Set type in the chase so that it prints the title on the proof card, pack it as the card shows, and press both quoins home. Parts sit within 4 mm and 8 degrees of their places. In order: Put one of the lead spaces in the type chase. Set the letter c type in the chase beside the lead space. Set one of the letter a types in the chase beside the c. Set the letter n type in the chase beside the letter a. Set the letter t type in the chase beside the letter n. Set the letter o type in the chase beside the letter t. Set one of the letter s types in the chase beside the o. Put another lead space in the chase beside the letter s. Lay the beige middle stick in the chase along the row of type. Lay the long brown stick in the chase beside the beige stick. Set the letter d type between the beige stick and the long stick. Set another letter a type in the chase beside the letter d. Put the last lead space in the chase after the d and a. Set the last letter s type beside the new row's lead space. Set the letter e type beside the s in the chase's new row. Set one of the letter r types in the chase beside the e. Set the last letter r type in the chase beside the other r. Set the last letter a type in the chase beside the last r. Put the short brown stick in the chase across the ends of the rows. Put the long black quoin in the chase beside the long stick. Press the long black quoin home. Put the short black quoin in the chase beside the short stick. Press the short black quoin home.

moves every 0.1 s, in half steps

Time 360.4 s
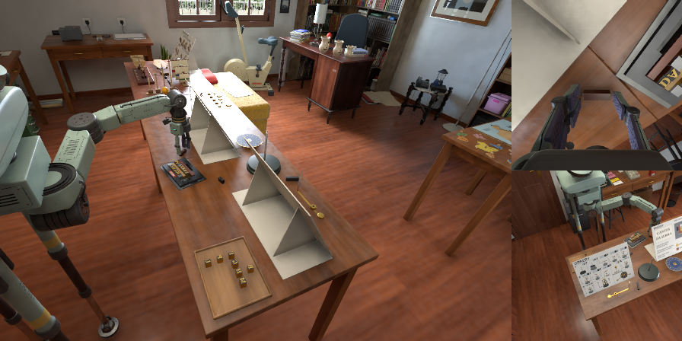C537 R422681528500600500467500406054e353628471

R502508498
R500508500
hold
R500504500
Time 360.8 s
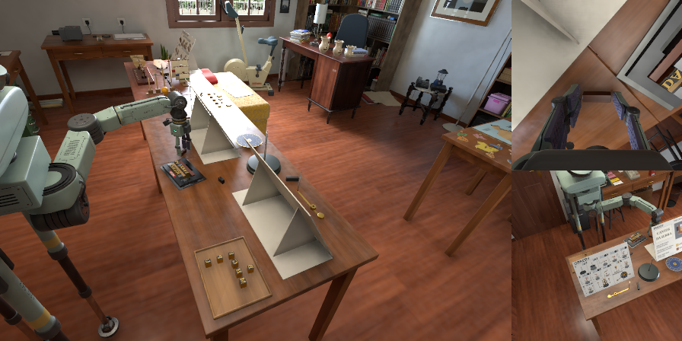C537 R422682528500600500467500406055e353629471

hold
hold
hold
R500498500500500498489
hold
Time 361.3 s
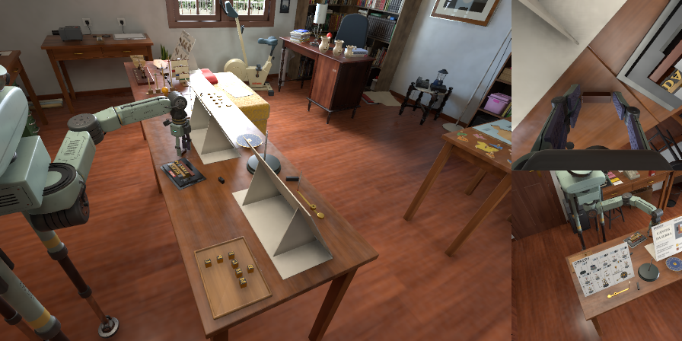C537 R423682527500600500467500406054e353629471

R498500500
hold
hold
R500500500500500500495
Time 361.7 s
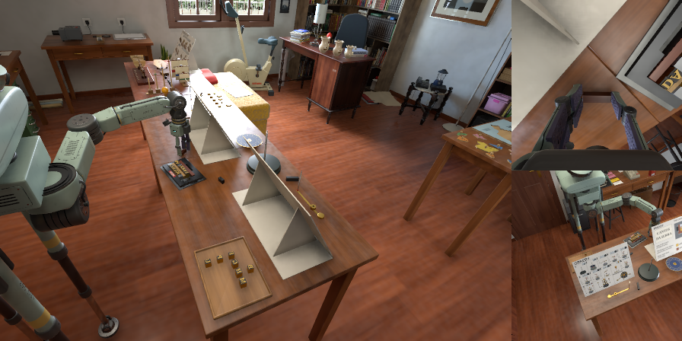C537 R422682527501600500467500406047e352629471

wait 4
R500494500
R502484500
R502470500
R502462498500500502500e508476498
